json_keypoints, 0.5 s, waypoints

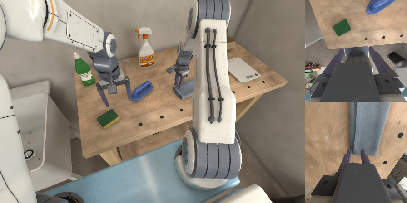R 725 -386 924, 0 0 -100, -100 -9 0, 30. L 603 -29 1097, 0 0 -100, 0 -100 0, 80. Camera 229 -27 1555, 56 -22 -80, -37 -93 0
{"right": {"points": [724.7, -385.6, 1043.6, 749.6, -383.3, 923.7, 700.1, -388.0, 923.6]}, "left": {"points": [603.1, -28.5, 1217.0, 603.1, -78.7, 1097.0, 603.2, 21.3, 1096.9]}}

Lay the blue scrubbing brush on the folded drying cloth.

{"right": {"points": [767.3, -380.0, 1066.0, 795.8, -377.3, 946.0, 738.4, -382.7, 946.1]}, "left": {"points": [589.7, 69.5, 1216.7, 589.7, 19.5, 1096.7, 589.7, 119.5, 1096.7]}}
